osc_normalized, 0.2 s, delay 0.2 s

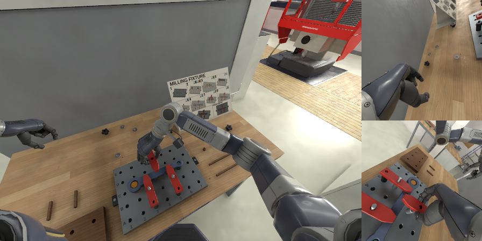R 390 124 965, 2 0 -100, -47 88 -1, 25, tips 15 26 124, 24 66 125, 7 66 126, -10 42 56, -22 41 51. L 430 544 1034, 0 0 -100, -90 43 0, 20, tips 15 -22 124, 15 -71 126, 6 -43 74, -10 -40 66, -21 -39 59. Base. Head 0 46. Camera 115 2 1482, 70 0 -72, 0 -100 0

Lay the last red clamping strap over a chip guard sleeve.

[0.002, 0.001, -0.033, 0.000, 0.000, 0.000, 0.80, 0.000, 0.000, 0.000, 0.000, 0.000, 0.000, 0.000, 0.000, 0.000, 0.000, 0.000, 0.000, 0.000, 0.000, 0.000, 0.000, 0.000, 0.000, 0.000, 0.000, 0.000, 0.58, 0.000, 0.000, 0.000, 0.000, 0.000, 0.000, 0.000, 0.000, 0.000, 0.000, 0.000, 0.000, 0.000, 0.000, 0.000, 0.000, 0.000, 0.000, 0.000, 0.000]
